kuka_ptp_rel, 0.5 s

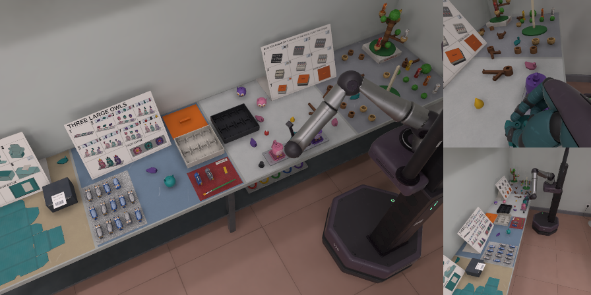R joints -43 69 37 82 104 -97 37, 411 354 88, 70 -4 -71, -6 -100 0, 1, tips 16 34 124, 16 58 126, 7 44 66, -9 39 58, -21 39 53. Torso joints 680. Base. Camera -463 1087 1526, 54 -21 -81, -42 -90 -5

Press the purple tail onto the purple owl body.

PTP_REL {A1 0.03, A2 -0.14, A3 0.06, A4 0.07, A5 0.04, A6 -0.06, A7 -0.04}
GRIP(6.1)
SET_index({index_x -0.4, index_y 1.8, index_z 0.0})
SET_middle({middle_x 0.1, middle_y 1.2, middle_z 4.7})
SET_ring({ring_x -0.5, ring_y -0.5, ring_z 3.7})
SET_little({little_x -1.0, little_y -0.3, little_z 4.7})
